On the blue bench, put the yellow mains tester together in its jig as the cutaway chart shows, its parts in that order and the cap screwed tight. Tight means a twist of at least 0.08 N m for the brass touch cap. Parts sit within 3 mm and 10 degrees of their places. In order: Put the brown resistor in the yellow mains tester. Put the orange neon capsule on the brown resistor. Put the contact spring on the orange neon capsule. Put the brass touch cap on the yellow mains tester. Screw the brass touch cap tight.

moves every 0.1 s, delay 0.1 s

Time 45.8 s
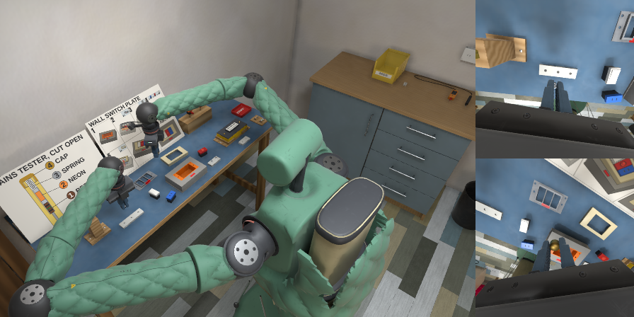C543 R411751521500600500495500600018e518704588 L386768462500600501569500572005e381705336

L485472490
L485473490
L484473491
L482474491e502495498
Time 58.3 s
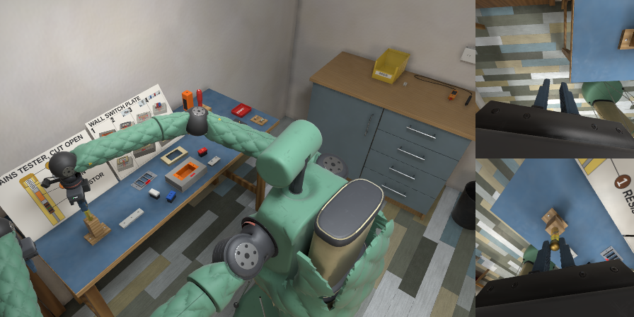C543 R359747444500600500462500592018e463702519 L333753383500600500581500559020e410735289

hold
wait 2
R501499500
R500501501
R500502501
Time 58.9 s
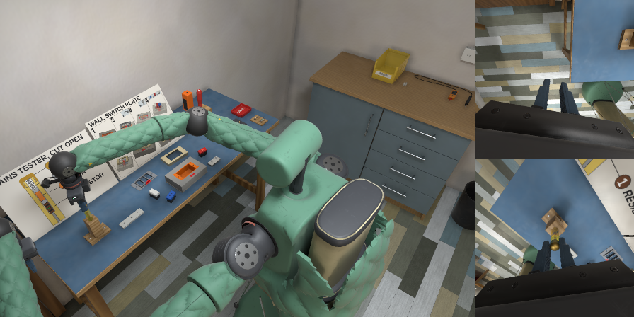C543 R359747444500600500462500592018e463702519 L333753383500600500581500559020e410735289

R501502500
R501502500
R502502500
hold
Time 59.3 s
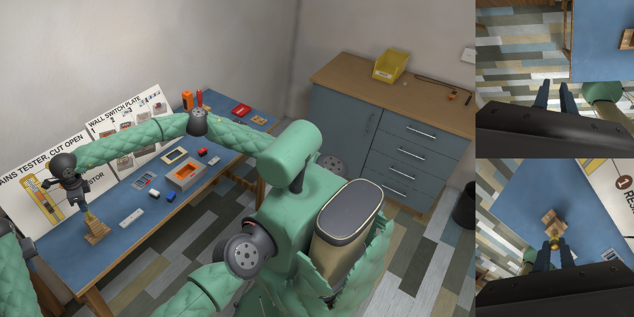C543 R359749445500600500462500592018e462703519 L333754383500600500581500559020e410735289

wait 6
R501499500
R502500500
R502500500
R502500500
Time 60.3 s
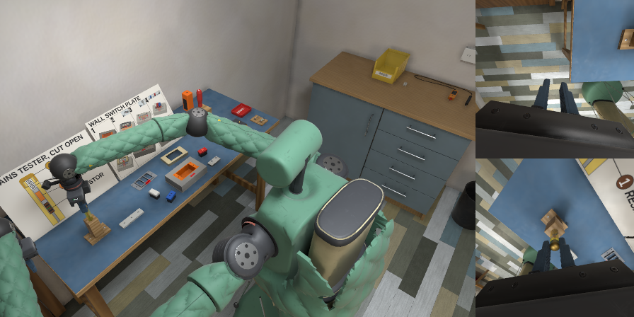C543 R359749445500600500462500592018e462704519 L333753383500600500581500559020e410735289

R502501500
R502501500
R502500500
R502500500
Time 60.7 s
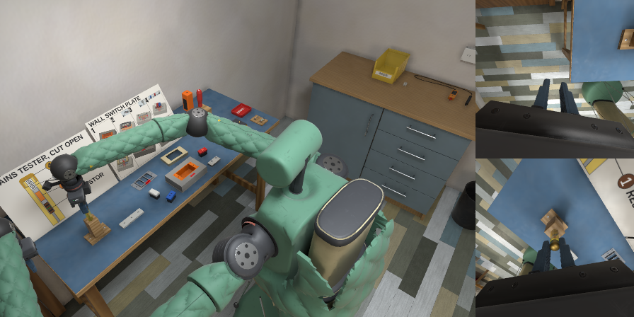C543 R359750445500600500462500592018e462704519 L333753383500600500581500559020e410735289

hold
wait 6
R501500500
R501501500500502500500
R501501500500514500500
